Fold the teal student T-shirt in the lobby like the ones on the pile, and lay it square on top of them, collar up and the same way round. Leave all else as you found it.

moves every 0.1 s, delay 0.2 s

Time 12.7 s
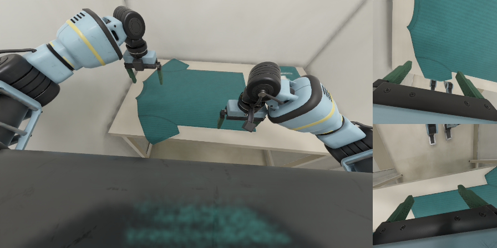C558 R548606313500600500400500507110e613577280 L458594365500600500600500494110e408548308

hold
B502498500
B508493500
B517486500
B524479500
B530473500
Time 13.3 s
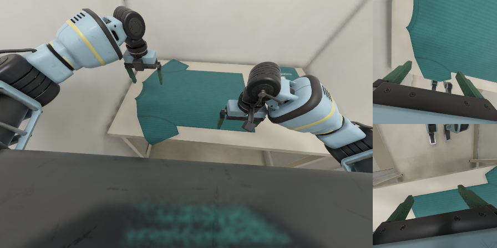C558 R548605313500600500400500507110e613577281 L459594366500600500600500493110e409548309

B535470500
B538468500
B538467500
B536468500
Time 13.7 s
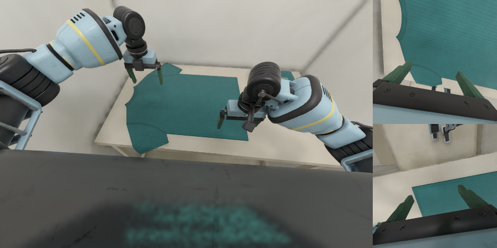C558 R548606313500600500400500507110e613577280 L458594365500600500600500494110e408548308

B533471500
B529475500
B523480500
B515487500
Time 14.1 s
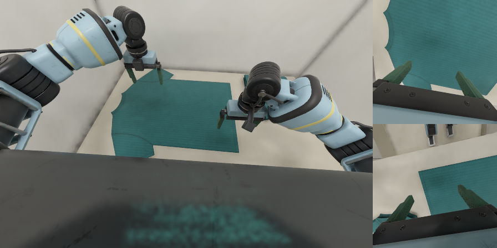C558 R548606313500600500400500507110e612576279 L458594365500600500600500494110e407548307

B507494500
hold
hold
hold
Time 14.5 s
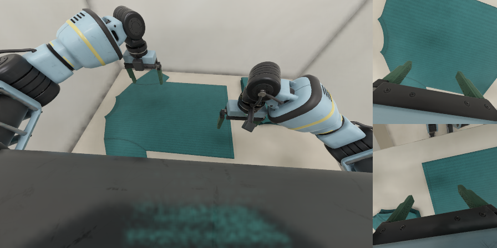C558 R548606313500600500400500507110e612577279 L458594365500600500600500494110e408548307

hold
hold
hold
hold
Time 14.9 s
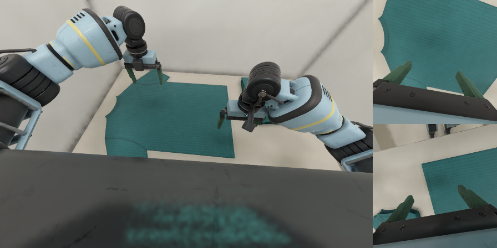C558 R548606313500600500400500507110e612577279 L458594365500600500600500494110e408548307

R500503499501500500500 L497504493501500500500
R500506498503500500494e506497497 L493509487501500500495
R500508496504500500500e508494496 L491512482501500500500
R500507496505500500495e508495496 L490513480502500500494
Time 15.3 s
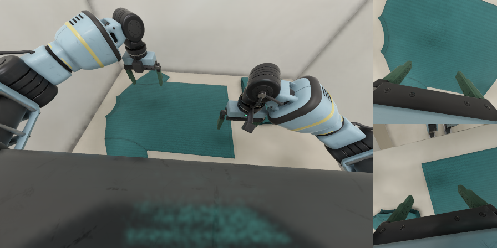C558 R548607312500600502400500507105e614576279 L457596362500600501600500494106e404549306

R500509496505500500500e507497495 L489514478502500500500
R500511496505500499496e506498495 L489516475502500500496
R500511495506500499500e508495495 L488516473503500499500
R500512495506500500495e509494495 L487518471503500499495
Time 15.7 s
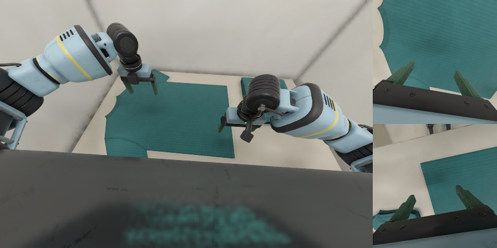C558 R548611311501600509400500507096e617575277 L452602353500600504600500494096e394553300

R500512494506500500500e507499494 L486519469502500500500
R500513494507500500494e505504492 L486520469502500500495
R500514494507500500500 L487521468503500500500
R500514494507500499495 L487520466503500500495
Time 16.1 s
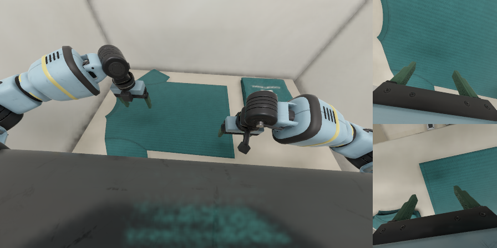C558 R548617308501598519400500507085e620574274 L446611339501600509600500494086e382556291

R500514494507500499500 L488520465503500499500
R500514495507500500495 L489521465503500499495
R500514494507500500500 L489520466503500500500
R501513494507500500495 L489519468504500500495
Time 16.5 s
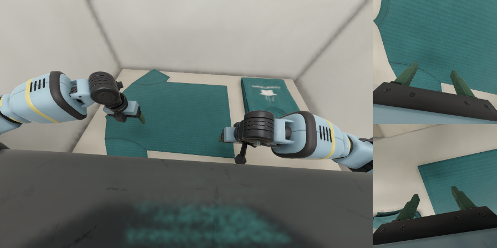C558 R548623306502595530400500507075e621577270 L441620324501599514600500494076e373559279

R501512494507500499500 L490518469504500500500
R500512494507500499496 L491518469504500500495
R499512495506500500500 L492516471504500499500
R499498501499500500500 L500500500500500500500
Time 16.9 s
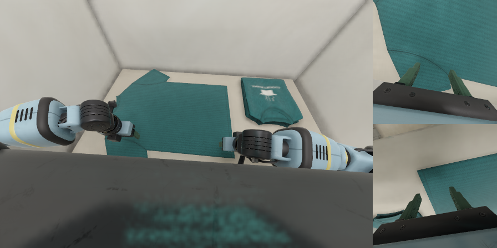C558 R548628303503592540400500507066e622581266 L437627311501598520600500494066e367560270

hold
hold
hold
hold
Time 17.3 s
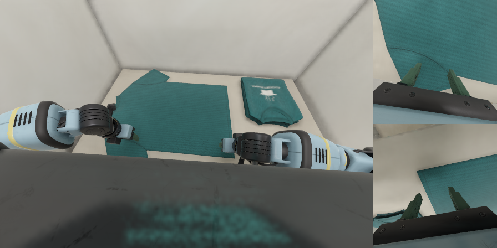C558 R548628303503592539400500507066e622581267 L437627311501598520600500494066e367560270

hold
B500496500
B500489500
B500481500
L502499500 B500475500
B500471500
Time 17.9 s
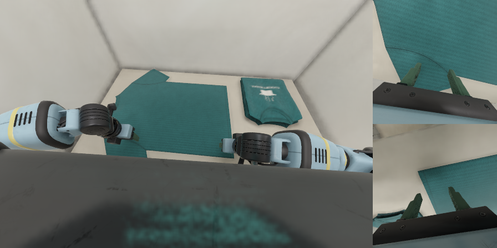C558 R549628303503592539400500507066e624581266 L438627311501598519600500493066e369560270

B500469500
B500469500
B500472500
B500478500
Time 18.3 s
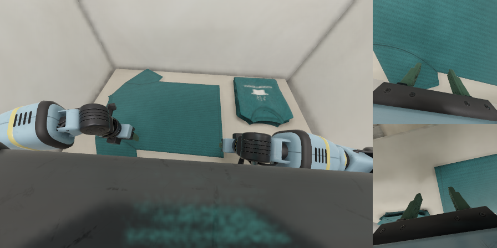C558 R548628303503592539400500507066e624581266 L437627311501598520600500494066e369560270

B500484500
B500492500
hold
hold
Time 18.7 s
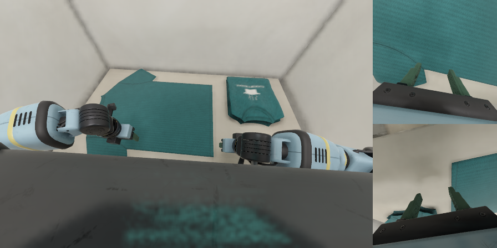C558 R548628303502592539400500507066e622581267 L437627311501598520600500494066e367560270

R493500500 L493501498501500500503 B500500500
R489500499501500500503 L489502495503500500500
R486501498502500500500 L486502493504500500495
R483502498502500500494 L483503492505500499500
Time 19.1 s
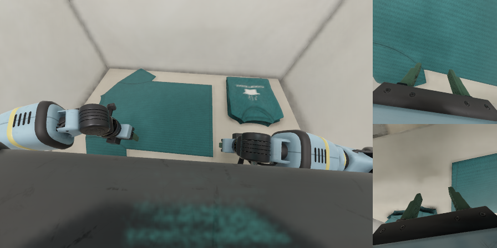C558 R546628303502592539400500507067e620582268 L436627311501598521600500494069e365559267

R481502499 L480505491505500499500
R481503498502500500497 L479505490506500500500
R481505498e482505513 L479506490506500500500
R481506499502500500500e482500516 L479507489506500499497
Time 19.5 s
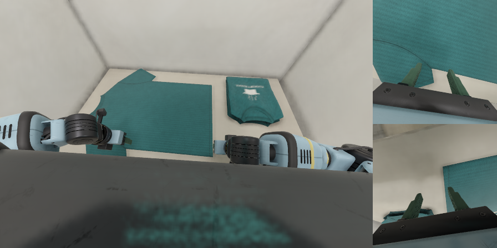C558 R539629302503591542400500507061e613586272 L428629307502596528600500494064e360555256

R481507500502500500500e482497517 L479508488507500499500
R482508500502500500497e483496516 L479508488507500499500
R484508500502500500507e484495515 L481509488505500500500
R485508501502500500500e484494515 L482509489505500500500
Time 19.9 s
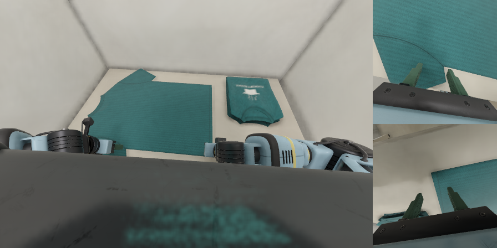C558 R530632302503589545400500507058e605586279 L418632302503593538600500494061e356549244

R487509501e486493514 L484509489504500499500
R490510501e488493512 L486509489503500499500
R492510501e491497507 L488508491503500500500
R494509501 L490507493503500500500
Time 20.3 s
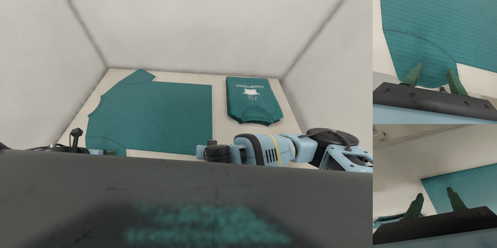C558 R524636302503588547400500507058e598583285 L411636297503590544600499494061e355544237

R496505500 L495504496
hold
hold
hold
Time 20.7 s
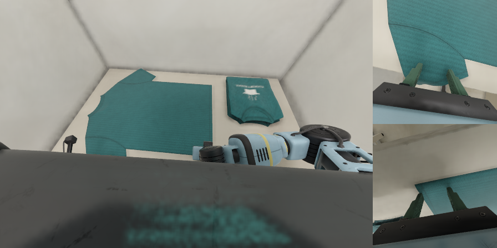C558 R522639303503588547400500507058e596584286 L407639294504588547600499493061e355543235

R500502500 L500501500
R498505500 L500504500
R497507500 L500507500
R497506500 L501507500
R498505500 L501505500
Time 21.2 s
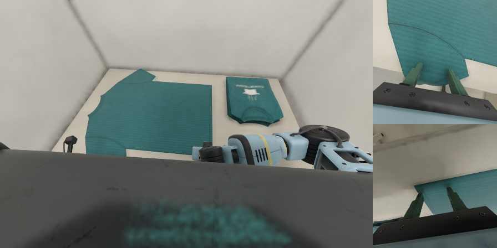C558 R521640303503588547400500507058e596584286 L407640294504588547600499494061e355544236

R500504500 L500504500
R500503500 L500503500
R500503500 L500502500
L500503500
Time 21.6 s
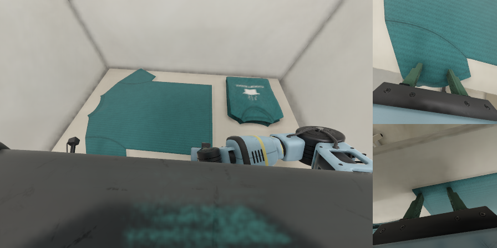C558 R521642303503588547400500507058e595585286 L408642294504588547600499493061e355545237

R500503500
hold
hold
L500502500
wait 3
R500503500500500500490 L500502500500500500490
R499502500500499500490 L500502500500500500490
R498502500499499500490 L500502500499500500490
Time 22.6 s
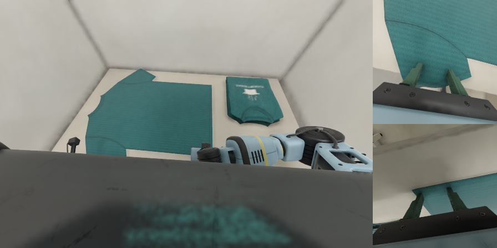C558 R521642303503588547400500507058e595585286 L408642294503588547600500493061e355545237

R498503500 L500503500499500500496
R498503500499500500494 L499502500499500500490
R497503500 L499502500
R498502500500500500494 L499503500500499500494
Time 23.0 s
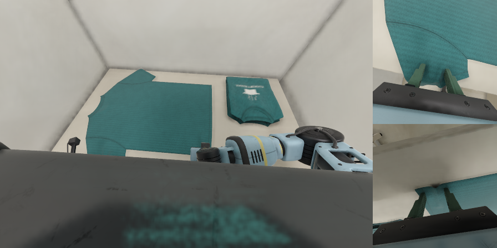C558 R520642303503588547400500506040e594585286 L408642294503588547600500493042e355545237

R498502500
R498503500500500500493 L500502500500500500493
R497503500
R498503500499500500495 L500503500499500500494
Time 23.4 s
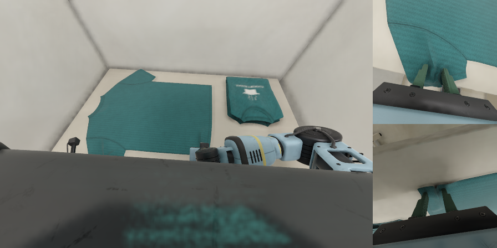C558 R519642303503588547400500506028e593585286 L408642294503588547600500494030e355545237

R498503500
R498503500499500500493 L499502500499500500493
R497503500
R498503500500500500494 L499503500500500500494
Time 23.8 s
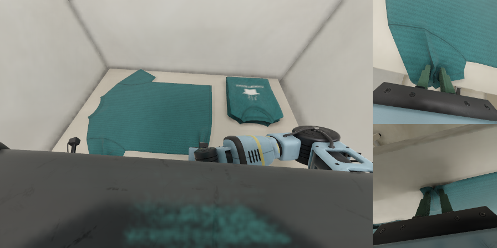C558 R518642303502588547400499506017e592586287 L408642294503588547600500494018e355545238

R497502500
R497502500499500500496 L499502500500500500495
R497503500 L499503500
R498503500
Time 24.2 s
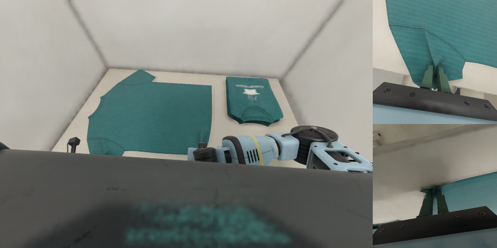C558 R517642303502588547400499506007e591586287 L408642294503588547600500493007e355545237

R498503500
R497503500
hold
L499502500
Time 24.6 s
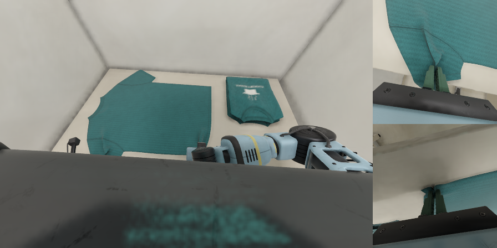C558 R516642303502588547400499506006e590586287 L408642294503588547600500493006e355545237

hold
L499503500
R500502500
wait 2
R500501501498499500500 L499498501497499500500
R500499501497499500500 L499494503495499500500
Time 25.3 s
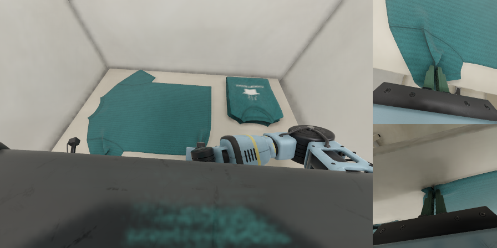C558 R516642303502588547400499506006e590586287 L408642294503588547600500493006e355545237

R500496502496500500500 L500490506495500501500
R500495503495500500500 L500487506494500501500
R500494504494500500495 L501486507493500501500
R500494504494500500500 L501486508493500501500
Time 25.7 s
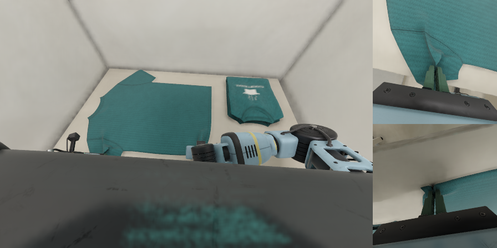C558 R516640304502591541400500505006e591584288 L408638296502592540600500494006e355544237

R501494504494500500500 L501486510493500500500
R501494504493500500500 L500486512493500500500
R500494506492500500500 L501485514493500501500
R501494507492500500500 L502485515492500501500
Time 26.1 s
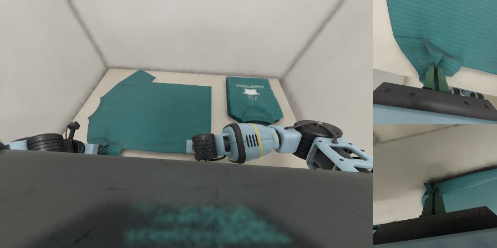C558 R516638305502595532400500505004e592582289 L408631301502595530600500494006e355544239

R501494508492500501500 L501485517492500500500
R501494508492500501500 L501486518492500500500
R501494508492500500500 L502488519492500501500
R500495509493500500500 L502490520492500501500
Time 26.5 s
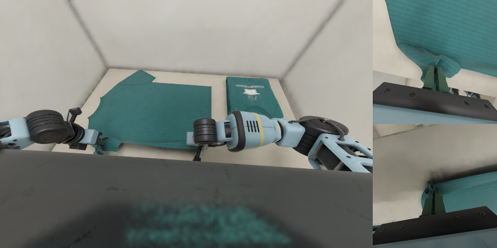C558 R516635309501598520400500505004e592579291 L409624308501598518600500494006e356547246

R500496509493500500500 L502492520493500501500
R501496510492500501500 L502492520493500501500
R502497510492500501500 L502493519493500500500
R501497510493500500500 L502493519494500500500
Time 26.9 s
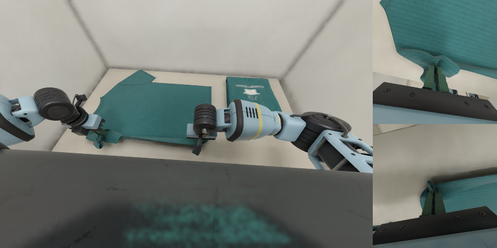C558 R516633313501600509400500505004e592576292 L410620317500600507600500494006e359552256

R500498509494500500500 L501495518494500501500
R501498509494500500500 L501496517494500501500
R501498508495500501500 L501496516495500501500e510501520
R500498507495500501500 L501497515496500500500
